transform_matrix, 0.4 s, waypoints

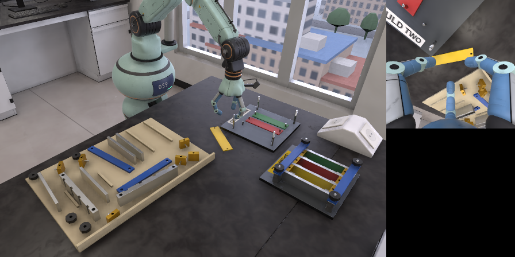R 602 -126 121, 1 -1 -100, 28 -96 1, 60, tips 0 -38 139, 33 19 140, -33 19 140. Base. Camera 1137 -943 733, -54 61 -58, 75 66 0
matrix: 0.960 0.278 0.009 0.602 0.278 -0.960 -0.009 -0.126 0.007 0.011 -1.000 0.121; gripper: 0.060; thumb: 0.000 -0.038 0.139; index: 0.033 0.019 0.140; middle: -0.033 0.019 0.140
base: 0.000 0.000 0.000

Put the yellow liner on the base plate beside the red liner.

matrix: 0.929 -0.369 0.000 0.584 -0.369 -0.929 -0.003 -0.151 0.001 0.002 -1.000 0.107; index: 0.032 0.019 0.140
